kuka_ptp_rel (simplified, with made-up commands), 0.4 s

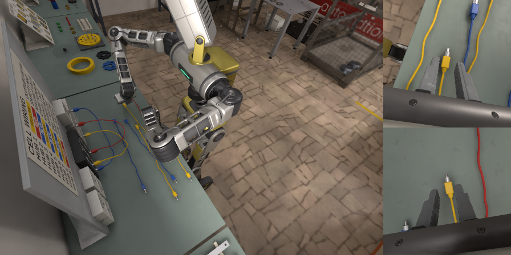R joints 84 51 -119 123 -123 95 -17, 334 -306 881, 7 -53 -85, -99 -12 0, 25. L joints 84 10 -117 110 -95 96 20, 282 110 881, -7 53 -85, 99 12 0, 25. Torso joints 466. Base. Camera 486 563 1743, -37 -47 -80, -84 53 8

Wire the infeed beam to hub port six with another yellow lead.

R: PTP_REL {A1 -3.76, A2 0.71, A3 -1.82, A4 -4.43, A5 -4.33, A6 -4.96, A7 -0.85}
L: PTP_REL {A1 -3.33, A2 0.93, A3 -3.67, A4 -2.14, A5 -4.62, A6 -3.13, A7 -0.99}
